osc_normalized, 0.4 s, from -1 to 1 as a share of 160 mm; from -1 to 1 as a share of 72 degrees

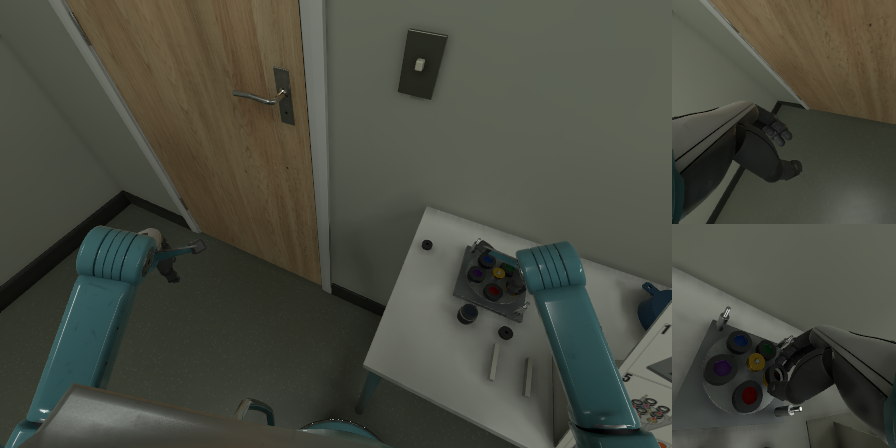R 472 -303 49, 0 0 -100, 72 -69 0, 27, tips 14 26 124, 24 68 125, 6 68 125. L 359 389 90, 0 0 -100, -69 -72 0, 34, tips 15 -22 124, 24 -71 125, 7 -71 125. Base. Head 10 52. Camera 121 13 620, 60 11 -79, 18 -98 0

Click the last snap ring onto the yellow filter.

[0.000, -0.001, -0.048, 0.000, 0.000, 0.000, 0.76, 0.000, 0.000, 0.000, 0.000, 0.000, 0.000, 0.000, 0.000, 0.000, 0.000, 0.000, 0.000, 0.000, 0.000, 0.000, 0.28, 0.000, 0.000, 0.000, 0.000, 0.000, 0.000, 0.000, 0.000, 0.000, 0.000, 0.000, 0.000, 0.000, 0.000]
